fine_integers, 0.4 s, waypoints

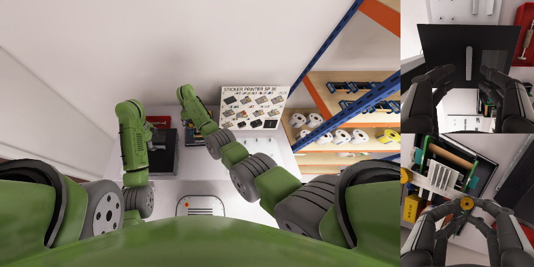R 585 69 113, 0 0 -100, -48 88 0, 19, tips 18 -18 147, 18 18 147, -18 5 146, -18 -7 146. L 408 253 197, 0 0 -100, 100 0 0, 46, tips 18 31 147, 18 -31 147, -18 -31 146, -18 31 147. Base. Head 0 60. Camera 100 2 827, 50 0 -87, 0 -100 0
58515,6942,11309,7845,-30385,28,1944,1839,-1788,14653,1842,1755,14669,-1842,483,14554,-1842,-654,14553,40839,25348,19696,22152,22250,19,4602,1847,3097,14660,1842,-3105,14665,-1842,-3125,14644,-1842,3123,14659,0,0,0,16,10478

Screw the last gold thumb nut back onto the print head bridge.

58842,6366,11442,3057,-31256,56,457,1830,-1148,14430,1842,344,14150,-1842,-550,14027,-1842,367,14097,40846,25320,19702,22158,22254,31,4635,1848,3029,14650,1842,-3060,14602,-1842,-3159,14636,-1842,3156,14651,-5,9,0,11,10476
